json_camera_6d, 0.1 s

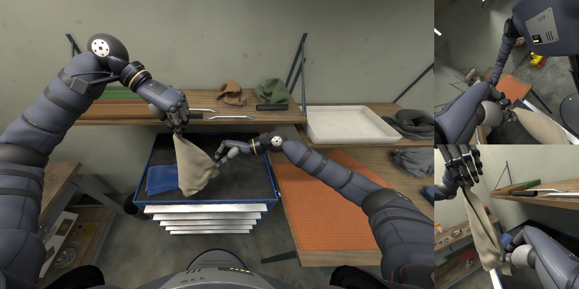R -1 71 538, -64 76 11, -67 -63 39, 0, tips 15 42 126, 16 54 126, 4 46 125, -12 47 122, -28 49 110. L -108 -37 401, 19 70 69, -91 -14 39, 0, tips 17 -42 125, 23 -54 126, 4 -45 125, -12 -47 122, -28 -49 109. Base. Head 0 49. Camera 1648, 0 -66 -75
{"right": {"position": [-0.001, 0.071, 0.538], "rotation": [-0.363, -0.175, -0.915, -0.675, -0.628, 0.388], "gripper": 0.000, "thumb": [0.015, 0.042, 0.126], "index": [0.016, 0.054, 0.126], "middle": [0.004, 0.046, 0.125], "ring": [-0.012, 0.047, 0.122], "little": [-0.028, 0.049, 0.110]}, "left": {"position": [-0.108, -0.037, 0.401], "rotation": [-0.368, 0.704, -0.608, -0.910, -0.136, 0.393], "gripper": 0.000, "thumb": [0.017, -0.042, 0.125], "index": [0.023, -0.054, 0.126], "middle": [0.004, -0.045, 0.125], "ring": [-0.012, -0.047, 0.122], "little": [-0.028, -0.049, 0.109]}, "base": [0.000, 0.000, 0.000], "head": [0.001, 0.849]}

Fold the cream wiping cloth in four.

{"right": {"position": [0.010, 0.070, 0.535], "rotation": [-0.397, -0.129, -0.909, -0.659, -0.648, 0.380], "gripper": 0.000, "thumb": [0.017, 0.068, 0.115], "index": [0.019, 0.036, 0.120], "middle": [0.005, 0.042, 0.123], "ring": [-0.012, 0.048, 0.122], "little": [-0.028, 0.050, 0.110]}, "left": {"position": [-0.107, -0.036, 0.405], "rotation": [-0.288, 0.727, -0.624, -0.935, -0.073, 0.347], "gripper": 0.000, "thumb": [0.018, -0.066, 0.115], "index": [0.020, -0.039, 0.120], "middle": [0.005, -0.040, 0.122], "ring": [-0.012, -0.047, 0.122], "little": [-0.027, -0.049, 0.109]}, "base": [0.000, 0.000, 0.000], "head": [0.001, 0.848]}
